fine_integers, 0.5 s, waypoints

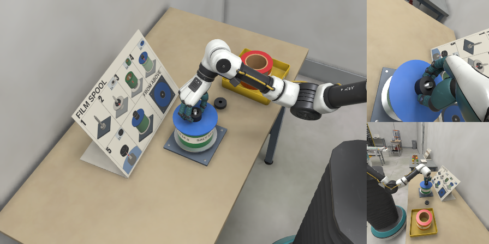R 542 -287 148, 0 0 -100, 69 72 0, 36, tips 15 20 124, 24 71 125, 6 72 125, -10 42 56, -22 42 51. Base. Camera 424 576 1251, 11 -60 -80, -99 -14 -3
54226,-28722,14803,11708,29148,-2,3612,1549,2049,12435,2440,7097,12534,595,7225,12514,-972,4234,5601,-2186,4157,5122,0,0,0

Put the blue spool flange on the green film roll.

54352,-29255,16786,12361,28902,-14,9038,1550,-776,12429,2364,10177,12546,598,10190,12528,-963,4019,6342,-2187,4057,5521,3,-7,-1
